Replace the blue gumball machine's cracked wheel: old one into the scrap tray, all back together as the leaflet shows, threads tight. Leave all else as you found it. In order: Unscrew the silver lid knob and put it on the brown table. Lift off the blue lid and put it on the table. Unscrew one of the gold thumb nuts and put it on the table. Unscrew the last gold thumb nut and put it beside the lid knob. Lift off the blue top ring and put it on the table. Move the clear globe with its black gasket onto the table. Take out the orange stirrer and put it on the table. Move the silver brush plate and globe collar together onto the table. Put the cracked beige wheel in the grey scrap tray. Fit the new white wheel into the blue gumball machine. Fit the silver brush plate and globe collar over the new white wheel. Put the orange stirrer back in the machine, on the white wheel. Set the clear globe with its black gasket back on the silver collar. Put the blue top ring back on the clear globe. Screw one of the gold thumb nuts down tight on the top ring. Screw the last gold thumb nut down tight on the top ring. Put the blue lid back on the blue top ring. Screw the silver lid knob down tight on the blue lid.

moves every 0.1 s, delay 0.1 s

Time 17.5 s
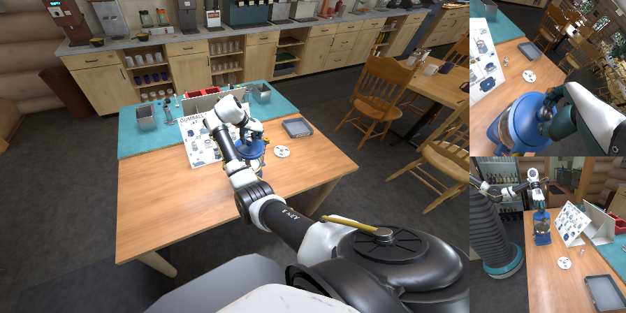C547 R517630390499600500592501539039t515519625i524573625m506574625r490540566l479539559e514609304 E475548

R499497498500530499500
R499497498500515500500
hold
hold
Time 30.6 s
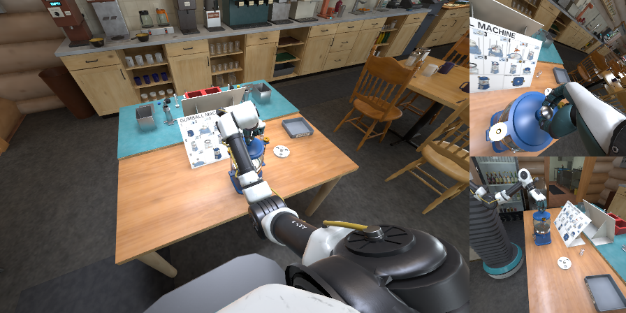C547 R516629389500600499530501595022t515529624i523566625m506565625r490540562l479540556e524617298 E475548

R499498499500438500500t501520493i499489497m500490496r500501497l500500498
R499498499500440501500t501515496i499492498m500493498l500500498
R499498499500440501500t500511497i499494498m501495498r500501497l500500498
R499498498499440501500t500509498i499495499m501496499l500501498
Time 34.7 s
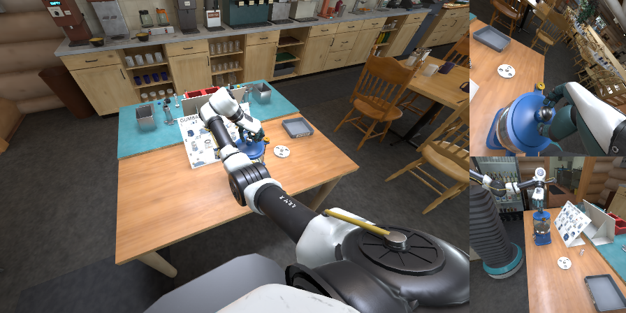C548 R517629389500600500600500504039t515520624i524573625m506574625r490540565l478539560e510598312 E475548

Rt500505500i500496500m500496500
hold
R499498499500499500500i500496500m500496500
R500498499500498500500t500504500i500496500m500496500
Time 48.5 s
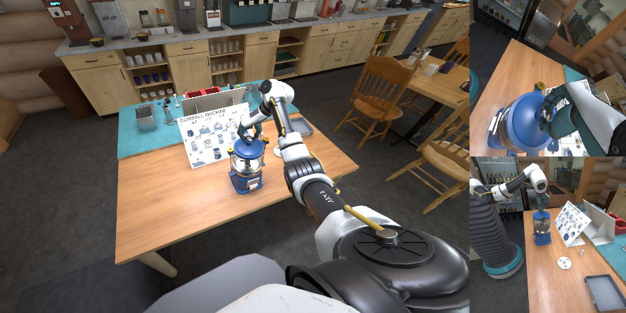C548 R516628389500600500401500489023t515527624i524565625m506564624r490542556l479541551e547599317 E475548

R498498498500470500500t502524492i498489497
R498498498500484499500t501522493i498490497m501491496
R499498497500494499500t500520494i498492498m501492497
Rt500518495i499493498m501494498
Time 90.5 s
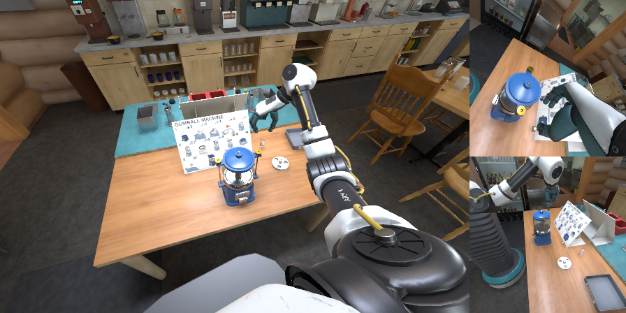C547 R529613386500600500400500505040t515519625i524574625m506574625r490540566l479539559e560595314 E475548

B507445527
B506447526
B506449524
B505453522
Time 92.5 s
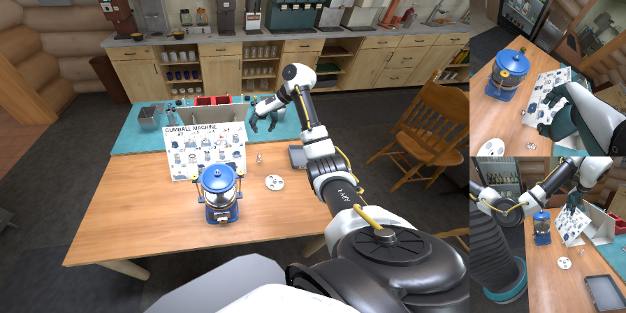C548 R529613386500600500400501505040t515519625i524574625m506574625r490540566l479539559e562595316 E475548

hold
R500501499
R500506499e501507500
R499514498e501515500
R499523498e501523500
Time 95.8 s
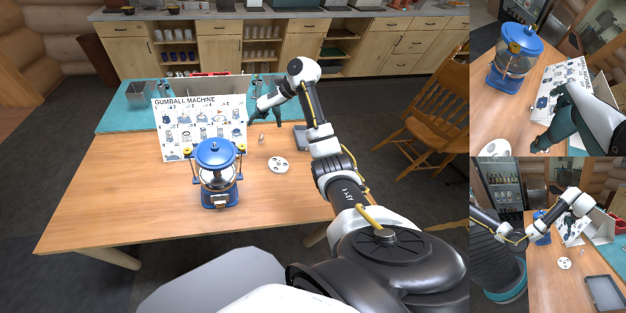C550 R531611381500600500400501505072t515488623i515605624m506543575r490540566l479539559e566595312 E475548

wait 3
R495508499502499500500t500512502i499488502
R490518499505497500500t500517502i499482502
R483532499508494501500i500483501
R479540499510492501500t500510500i500488500
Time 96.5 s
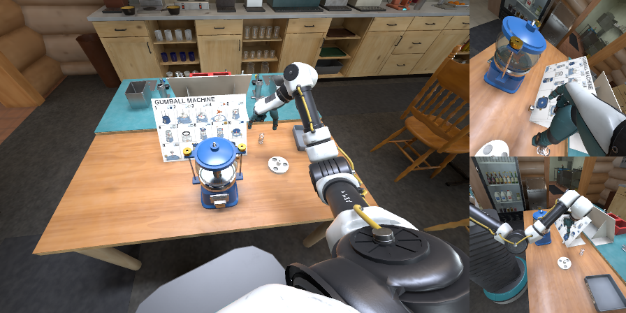C550 R529616382500600504400500502052t515500625i515591625m506543574r490540566l479539559e565597311 E475548

R476548499511491501500t500509499i500490500
R475550500512491501500t500510499i500494500
R476551501512491502500t500504500i500495500
R476551501513491502500t500504500
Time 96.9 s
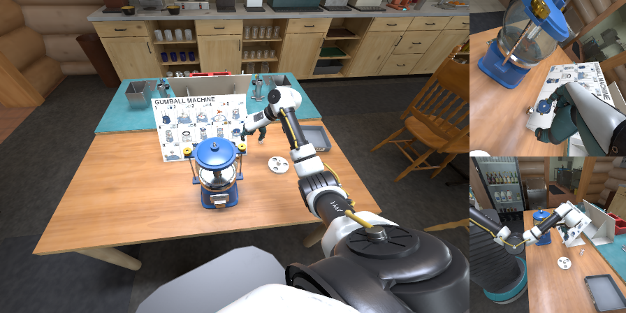C550 R520635383497598518400499490035t515512624i515580625m506543574r490540566l479539559e560606305 E475548

R477550500512492501500i500496500
R478546499512492501500t501512499i501487499m500500498r500500498l500500498
R483536499509494501500t500503500i500497500m500501500r499500500l501500500
R487526499507495501500t500499500i500503500m500500501l500500501
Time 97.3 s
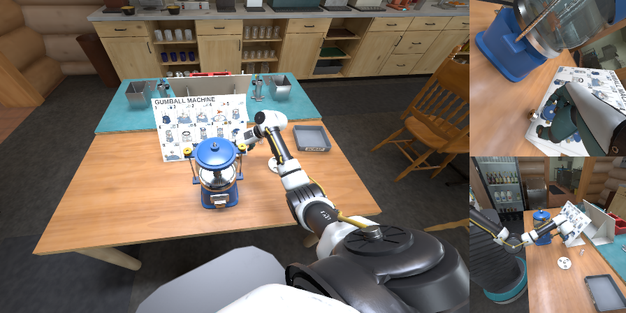C550 R511654384493594532402500479025t515518624i515572625m506543573r490540565l479539559e552614300 E475548

R493512500r500500501l500500501
R497504499502499500500t500497500i500505500
hold
hold
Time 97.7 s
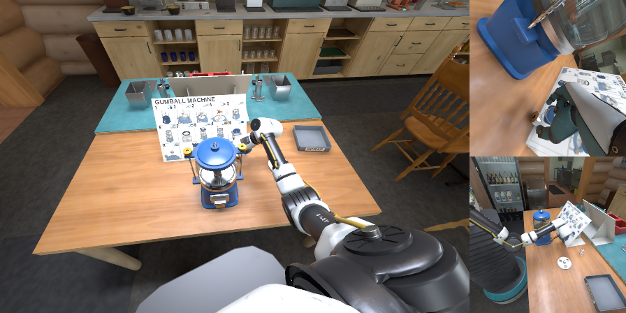C550 R509660384491593536403500476031t515515624i515578625m506543575r490540566l478539559e549615298 E475548

hold
R499506503500501500500
R498514507500502500500
R497519509500502500500
R498518508
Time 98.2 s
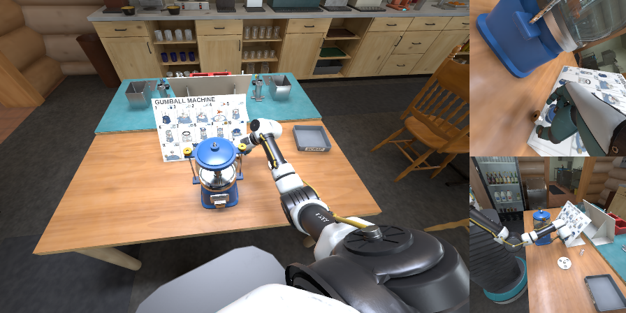C550 R509662386492593536403500477031t515515624i515579625m506543575r490540566l478539559e548615299 E475548

R499517505
R499514504
R500508502
hold
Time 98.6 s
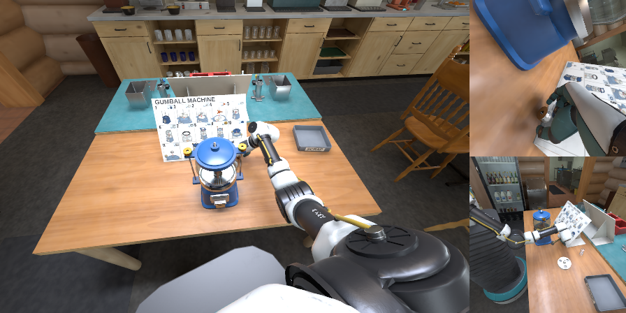C550 R508670388492593536402500478031t515515624i515579625m506543575r490540566l478539559e544613302 E475548

hold
hold
R499498499500501500500t500513500i500488500
hold
Rt500512500i500488500
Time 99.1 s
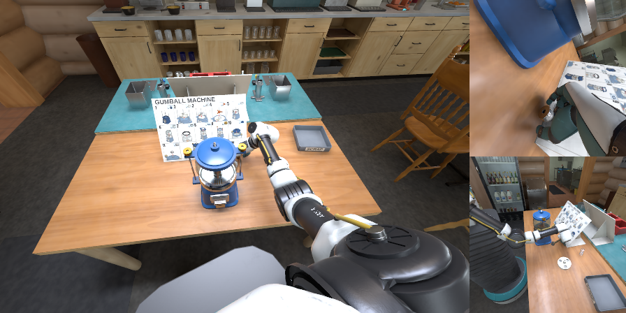C550 R508671389492593536402500478029t515516624i515577625m506543575r490540566l478539559e544613302 E475548

R500498498t500501500i500498500
Rt501504499i501494499m500500498r500500499l501500499
Rt501511497i502488497m500500497r500500497l501500497
Rt501514496i502485496m500500497
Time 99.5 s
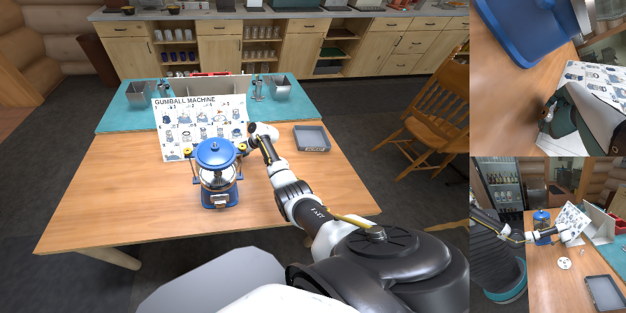C550 R508671389492593536402500479015t515526624i515568626m506543574r490540566l479539559e544613302 E475548

Rm500500497r500500497
Rt501514496i501485495m500500497r500500497l501500497
R499498499m500500497
R499496498i502485496m500500497r500500497
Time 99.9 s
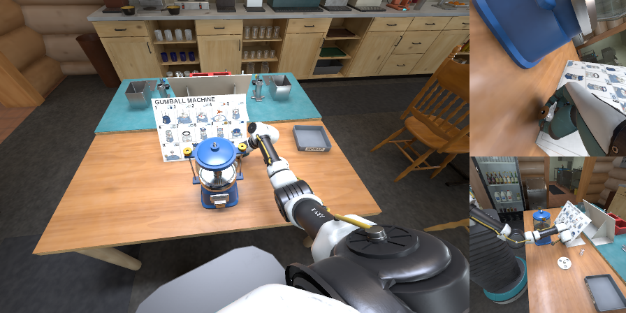C550 R508671389492593536402500479013t515527624i516567625m506543570r490540562l479539556e544613302 E475548

R499491496m500500497r500500497l500500498
R501487491
R503484486m500500497r500501498l500501498
R504484483
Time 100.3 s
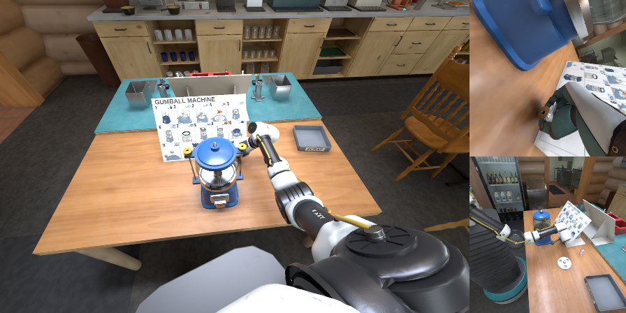C550 R508668388492593536402500479013t515527624i516566625m506543567r491540559l479539553e545614300 E475548

R504484484
R503488487m500501498r499501499l500501499
hold
hold
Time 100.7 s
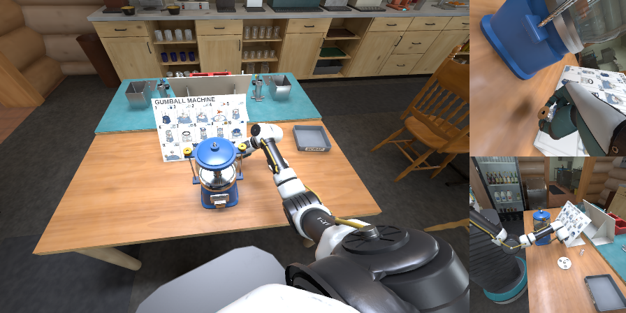C550 R510663382492593537402500479013t515527624i516566625m506543564r490541558l479540552e550617295 E475548

Rm500501499r500501499l500501499
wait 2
Rr500502499
R499497499
hold
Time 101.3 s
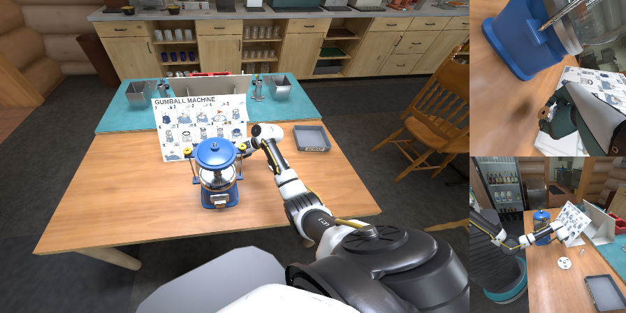C550 R510663382492593536402500479014t515527624i516566625m506545562r490543556l478542551e551618295 E475548

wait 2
R502499495500507500500
R506499490499515500500
R510500485499523499500
R512498483499527500500
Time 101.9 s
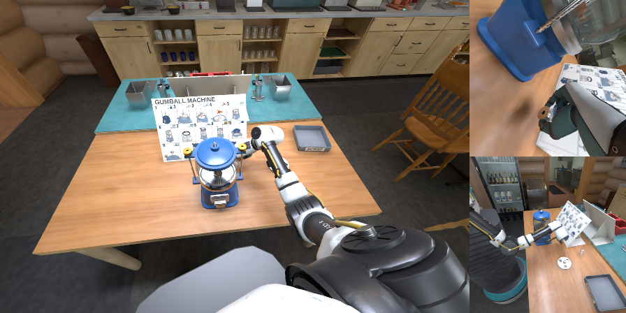C550 R511663380495593536401500488014t515527624i516566625m506545562r490543556l478542551e553619291 E475548

R513498480499529500500
R515498479499529500500
R518498476499525500500
R522499472499520500500
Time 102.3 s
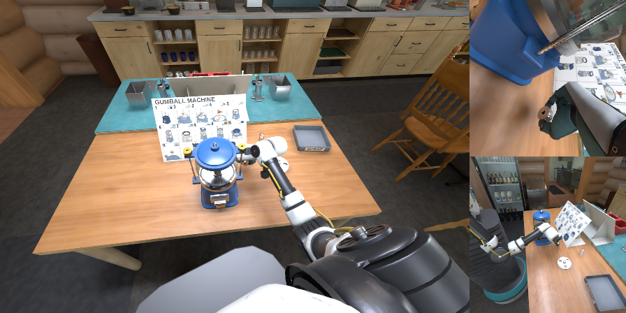C550 R517663374509594534403500525014t515527624i516566625m506545562r490543556l478542551e557625278 E475548

R529499465499516500500
R535499460499515500500
R537499457499514500500
R535499457500513500500
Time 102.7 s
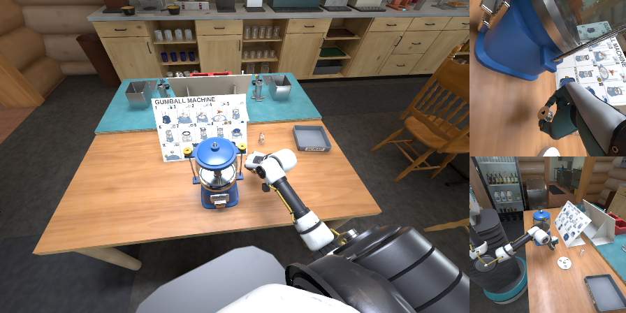C550 R528663361516594529412500548014t515527624i516566625m506545562r490543556l478542551e569626263 E475548

R534500457500513500500
R533501458499511500500
R527504466499508500500
R521507474499506500500
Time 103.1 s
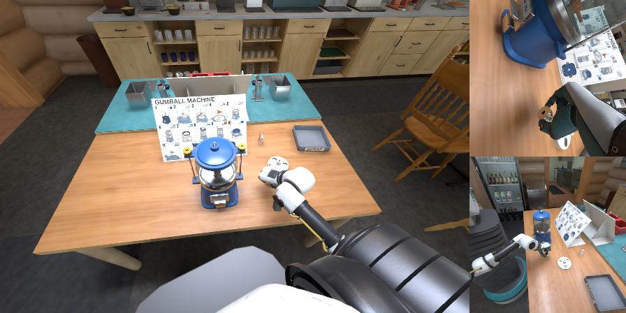C550 R541664345520594526421500562014t515527624i516566625m506545562r490543556l478542551e589617249 E475548

R511511486
R504513494
R500512499
R499509500
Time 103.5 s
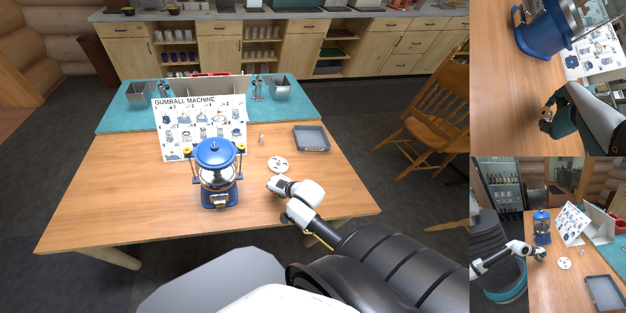C550 R547668337521595524425500566014t515527624i516566625m506545562r490543556l478542551e595611243 E475548

hold
hold
hold
hold
hold
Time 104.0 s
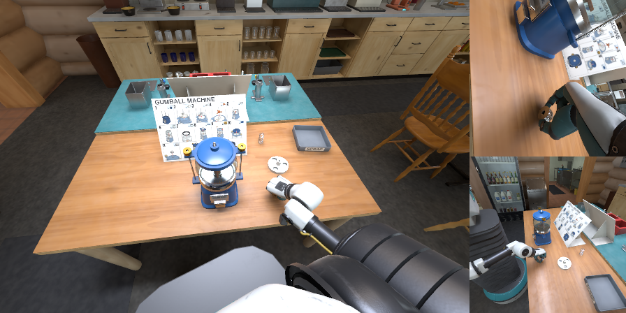C550 R547670337521595524425500566014t515527624i516566625m506545562r490543556l478542551e593613242 E475548

R499499501
hold
R498499501
hold
hold
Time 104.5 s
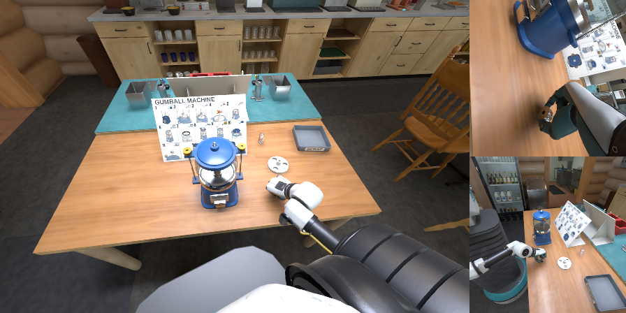C550 R547670338521595524425500566014t515527624i516566625m506545562r490543556l478542551e593613242 E475548

hold
R499499500t502511498i501489497
Rt500504499i500496499
R499499501t500499500i500501500
R499499501499500501500t499497500i500503500
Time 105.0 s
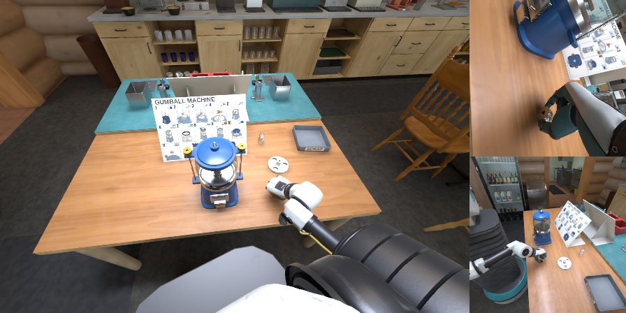C550 R547670338522595524425500566015t515526624i515567625m506545562r490543556l478542551e592613242 E475548

R500499502494500505500t500495500i501505500
R501499503488500510500t500493500i500507500m500499505r500498504l500499504
R503499505483500515500t500495500m500498507r500499503l500499503
R504499505480500517500i499503500m500498508r500498507l501498506
